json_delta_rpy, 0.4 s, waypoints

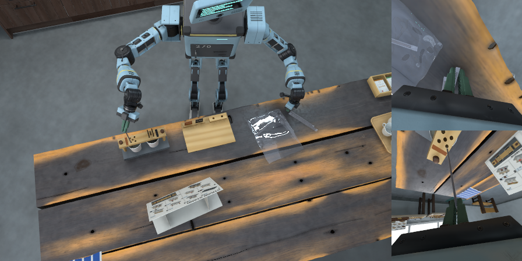R 680 -484 1119, 63 -30 -72, 43 90 -1, 5. L 363 538 773, 0 0 -100, -79 62 0, 9. Base. Camera 1390 -88 2741, -40 0 -92, -1 100 0

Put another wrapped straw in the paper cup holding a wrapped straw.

{"right": {"position": {"x": -0.3, "y": -0.6, "z": -7.3}, "rotation": {"roll": 0.0, "pitch": 0.1, "yaw": 0.0}, "grip": 0.00}, "left": {"position": {"x": -0.1, "y": 0.2, "z": 0.0}, "rotation": {"roll": 0.0, "pitch": -0.1, "yaw": 0.0}, "grip": 0.05}}
